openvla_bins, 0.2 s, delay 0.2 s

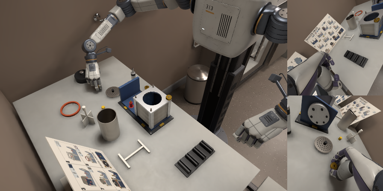R -254 -57 1166, 4 70 71, 17 70 -69, 19, tips 15 30 124, 24 63 126, 6 65 125, -10 40 63, -21 39 57. L 335 142 657, 4 70 72, 97 -20 15, 20, tips 17 -23 106, 17 -72 108, 6 -44 74, -10 -40 66, -22 -39 59. Base. Camera 1678, -3 -70 -71

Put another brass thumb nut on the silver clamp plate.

128 122 122 128 128 128 12 128 129 128 128 128 128 128 128 128 128 128 127 128 128 128 128 128 128 128 128 128 53 128 128 128 128 128 128 128 128 128 128 128 128 128 128 128 128 128 128
